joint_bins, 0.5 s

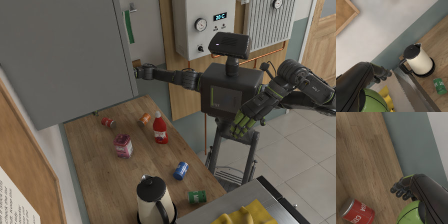R joints 126 104 -104 85 71 -83 -18, 306 -692 1071, -26 -25 -93, 96 -15 -22, 77, tips 15 1 125, 21 93 125, 4 92 125, -13 93 122, -28 95 107. L joints 131 45 -83 77 114 -89 1, 470 201 1386, 4 -5 -100, -75 66 -7, 96, tips 15 12 123, 21 -106 124, 4 -106 125, -13 -107 122, -28 -104 102. Torso joints 465. Base. Camera 1148 335 2002, -65 -43 -62, -49 87 -9

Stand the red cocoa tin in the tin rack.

138 139 97 88 178 148 89 204 128 128 128 128 128 128 128 128 128 128 128 128 128 128 128 128 128 128 127 128 128 127 255 128 128 128 128 128 128 128 128 128 128 128 128 128 128 128 128 128 128 128
